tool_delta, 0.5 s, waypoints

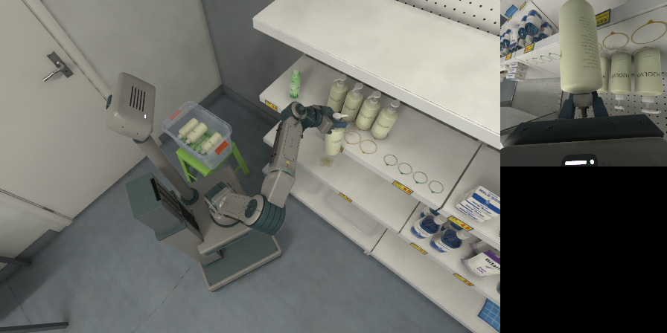R 266 821 606, 83 51 21, -34 18 92, 28. Base. Camera 1890, -8 88 46, 100 9 0

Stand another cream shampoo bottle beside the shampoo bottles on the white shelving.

R457443596537502548473 B500500500
